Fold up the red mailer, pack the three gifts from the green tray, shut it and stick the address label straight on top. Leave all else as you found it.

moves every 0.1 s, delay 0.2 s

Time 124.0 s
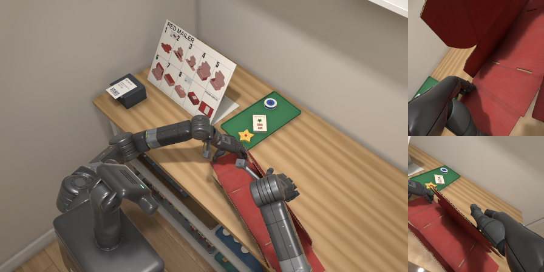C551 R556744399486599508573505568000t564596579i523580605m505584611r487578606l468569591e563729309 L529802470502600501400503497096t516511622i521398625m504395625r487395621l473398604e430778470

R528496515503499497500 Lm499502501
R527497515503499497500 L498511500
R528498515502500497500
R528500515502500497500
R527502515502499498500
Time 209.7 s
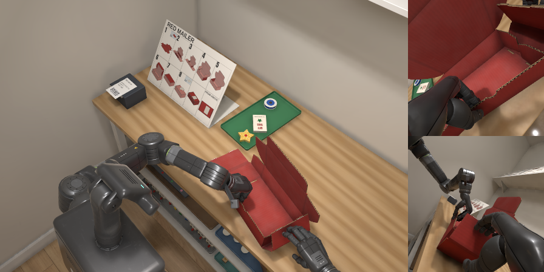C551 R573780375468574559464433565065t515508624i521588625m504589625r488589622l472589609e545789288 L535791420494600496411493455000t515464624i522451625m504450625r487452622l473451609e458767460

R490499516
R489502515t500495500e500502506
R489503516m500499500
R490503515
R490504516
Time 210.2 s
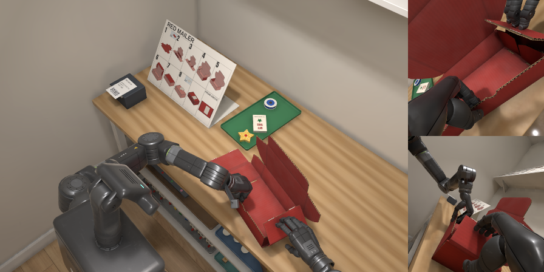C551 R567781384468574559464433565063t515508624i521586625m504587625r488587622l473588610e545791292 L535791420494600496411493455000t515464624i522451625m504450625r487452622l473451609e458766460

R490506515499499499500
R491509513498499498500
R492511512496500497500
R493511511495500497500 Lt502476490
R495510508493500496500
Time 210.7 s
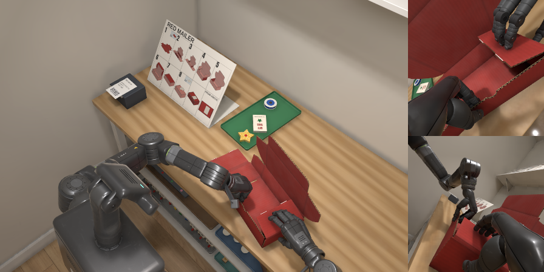C551 R563785392469577556462436567063t515507624i521586625m504586625r488587622l473588610e545793296 L535791420494600496411493455000t515464624i522451625m504450625r487452622l473451609e458767460

R496508505492500496500
R498504502495501497500
Rm501500501
hold
hold
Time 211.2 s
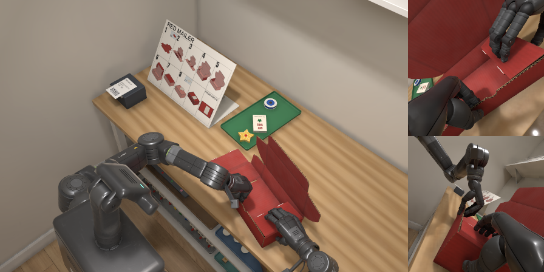C551 R562789394473583549460444573064t515507624i521586625m504586625r488587622l473588610e546792297 L535791420494600496411493455000t515463624i522451625m504450625r487452622l473451609e458767460

R498501501495500497500t500505500r500495500l500497500
R498503501490499494500m499500499
R498504502488499493500t500505500r500495500
R498504501488500494500t500505500i500496500m499498499l500498499
R499503501492500496500t500505500
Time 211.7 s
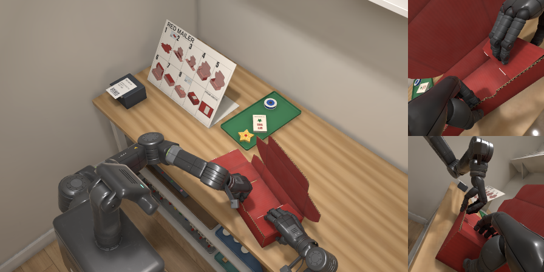C551 R562791394478589539456455578060t515511624i521586625m504587625r488583622l473585610e549788298 L535791420494600496411493455000t515463624i522451625m504450625r487452622l473451609e458767460

R499500501497500498500t500506500i500495500m500497500l500497500
Rt500505500i500495500m500496500r500499500l500497500
R499499500t500505499i500495500
Rt500506499l500498500
Rt500507499i500496500m500498500l500498500
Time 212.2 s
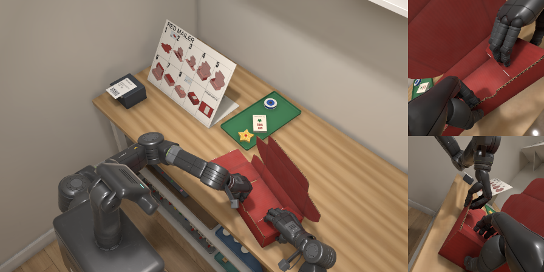C551 R562792394481593533455462581054t515514625i521583625m504584625r488582622l473581609e550787299 L535791420494600496411493455000t515463624i522451625m504450625r487452622l473451609e458767460

Ri500496500m500498500r500499500
Ri500496500m500497500l500498500
R498500500496500497500t501507500
R498502500492500495500
R499504500490500494500t501507500i500496500r500499500l500499500
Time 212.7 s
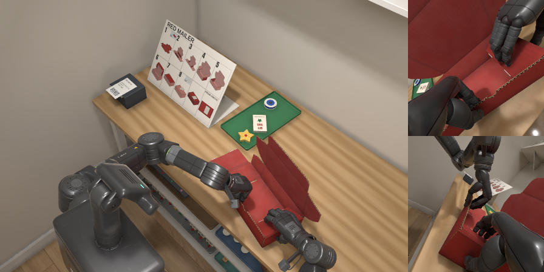C551 R563792393482593533455463581051t515515624i521581626m504581625r488581622l473578609e550787299 L535791420494600496411493455000t515463624i522451625m504450625r487452622l473451609e458767460

R499504500490501494500t501506499i500495499m500497500l500498500 Li498509496m500504497
R499503500493501496500t501505499i500495499m500497500
R499501500t500505500i500496500m500497500l500497500
Rt500504500i500497500m500497500r500499500
Rt500506500i500496500l500498500
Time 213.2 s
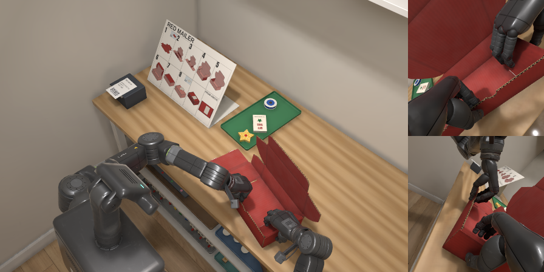C551 R563794393490598519453479586041t515521624i521577625m504578625r488580622l472576609e553783301 L535791420494600496411493455000t515464624i520451625m504451624r487452621l473451609e458767460

Rt501508499i500495500m500497500l500498500
Rt501509498i500494499m500496499r500499500l500498500
Rt501511498i500494499r500498500l500498500
Rt501512498i499493499m500496500l500498500
R498500501499500499500t501513497r500498500
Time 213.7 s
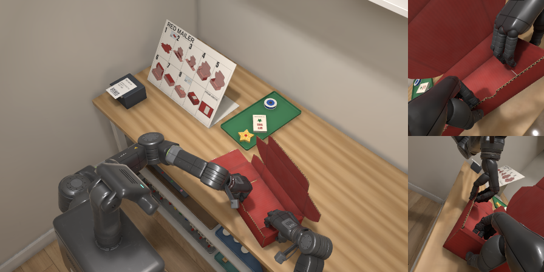C551 R563794392490598519453479586036t515523624i521574625m504575625r488579622l472573609e553783301 L535792420494600496411493455000t515464624i520451625m504451624r487452621l473451609e458767460

R498501500496499497500t501514497i500494499m500497500r500498499l500498500
R499502499493499496500t502515497i500493499m500496499r500498499l500498500
R499503500492500496500t502515497i500493499m500496499r500498500l500498500 Li500508497m501504498
R499503500493500497500t502514496i500492498m500496499l500498500
Rt502514496i500492498m500496499r500498500l500497500
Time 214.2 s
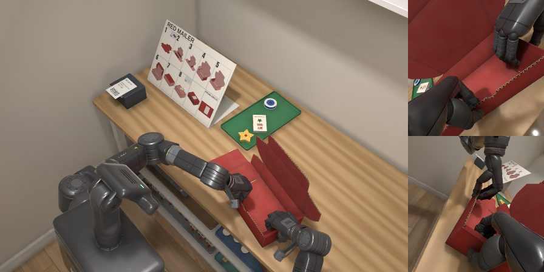C551 R564795391495599510452489587023t515530623i521568624m504569624r488575621l472570609e554781303 L535792420494600496411493455000t515464624i521451625m504451624r487452621l473451609e458767460

R498501501499500499500t502515496i500492499m500496500r500498500
Ri500492499m500496500r500497500
Rt502516495i500492498l500498500
Rt502518494i499490497m501495498r500497500l500497500
Rt503519493i499489497r500497499
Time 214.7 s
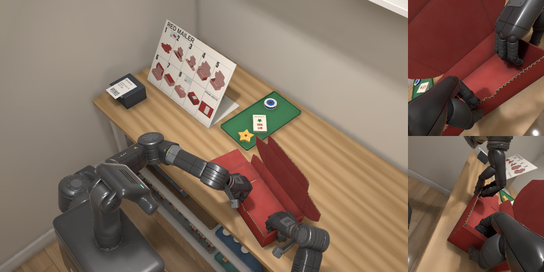C551 R564795391497600507452493587017t515533623i521565625m504566625r488572621l472567609e555780303 L535792421494600496411493455000t515463624i522451625m504450624r487452621l473451609e458767460

R498501501499499499500t503520493m500495498
R498501501497499498500t503521493i500489497r500497500
R498501501496500498500t503521492i500488496m500495498
R498502501496500498500t503522492i500487496m500494499l501499500
R498502501497500498500t503523491i499486495m500493498r500497500 Lt503475490m500503499
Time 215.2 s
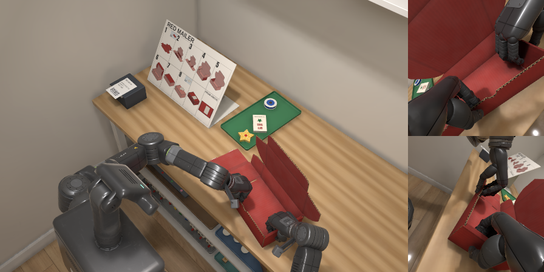C551 R564796391498600504451496587014t515535622i521564625m504564624r488568621l472564609e555780304 L535791421494600496411493455000t515463624i522451625m504450624r487452621l473451609e458767460

Rt503523491i499486495
Rt504524490i499485495m501493497r500497499l500499500
Rt504525489r500497499
hold
hold
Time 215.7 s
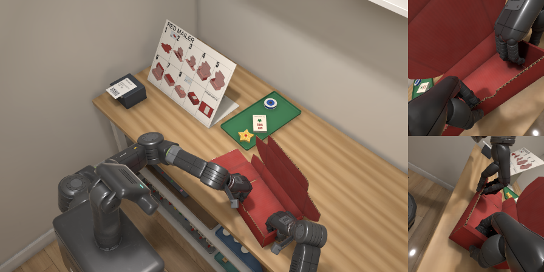C551 R564796390501600500452500587011t515536622i521563624m504563624r488564620l473563609e556779305 L535791421494600496411493455000t515463624i522451625m504450625r487452621l473451609e458767460

hold
R498502501
R498503501499500500500
R498504501498500500500
R498506501
R498508501498500499500
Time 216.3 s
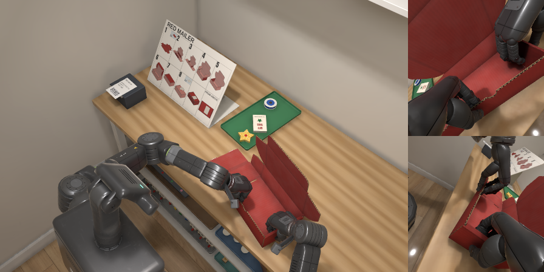C551 R564796390501600500452501588011t515537622i521563624m505563624r488564620l473563609e556779305 L535791421494600496411493455000t515463624i522451625m504450625r487452622l473451609e458767460

R498509500497500499500t504523490m500493497r500498500
R498511500497500499500
R498512500497500499500t504525489m500494499
R498513500497500499500
R498514500497499500500
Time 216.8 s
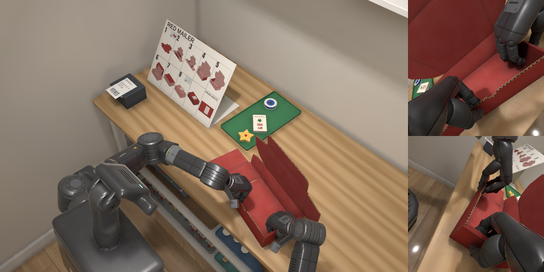C551 R564796390503600497452504588009t515537622i521561624m504562623r488562620l473563609e556778306 L535791421494600496411493455000t515463624i522451625m504450625r487452622l473451609e458767460

R498514500497499500500
hold
hold
R499513499
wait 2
R499513499497500500500
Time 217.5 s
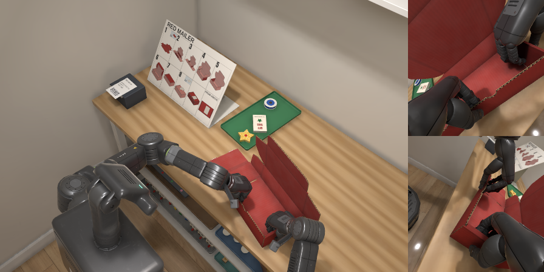C551 R564797390503600496451505587009t515537622i520561624m504562623r488562620l473563609e556778306 L535791421494600496411493455000t515463624i522451625m504450625r487452622l473451609e458767460

R499513500496500499500
R498513500495500499500
R498513500494500498500
R498513500493500498500
R498513500493500498500
R499514499493500498500
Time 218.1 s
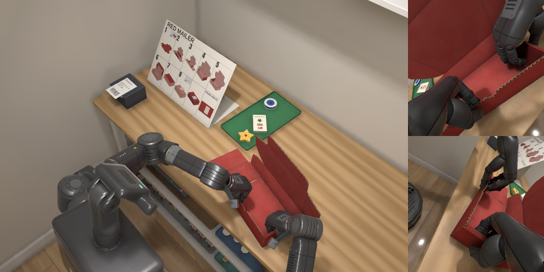C551 R564797390506599490452512587009t515537622i520560623m504561623r488562620l473563609e557777309 L535791421494600496411493455000t515463624i522451625m504450625r487452622l473451609e458767460

R499514499493500498500
R498514499493500497500
R499514499493500497500
R499514499494500498500
R499514499494500499500
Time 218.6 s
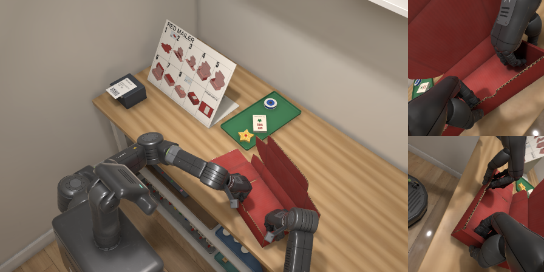C551 R564797390511598481453522585008t515536622i520559623m504561623r488562620l473563609e558775312 L535791421494600496411493455000t515463624i522451625m504450625r487452622l473451609e458767460

R499513498495500499500 Li498510496m500504498r502507496
R499513498
hold
R499512498498500500500
Li499509497r501506496
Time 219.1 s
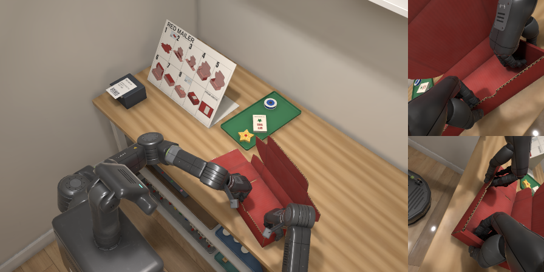C551 R564798391512597477453526585008t515536623i520559623m504560623r488562620l473563609e558775314 L535791420494600496411493455000t515463624i520450625m504450625r488451621l473451609e458767460

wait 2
R500513497 Lr500505497
hold
R499514497
R499515497
R500516497
R500516497
R500516497
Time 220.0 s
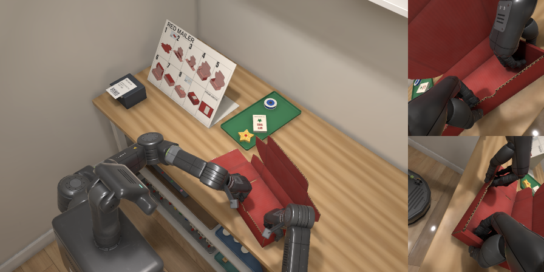C551 R564799391512597477453526585008t515536623i520558623m504560623r488562620l473563609e558775314 L535791420494600496411493455000t515462624i520450626m504450625r487451621l473451609e458767460

R500516497 Lm501505497l499500500
R500516497
R499514497
hold
hold
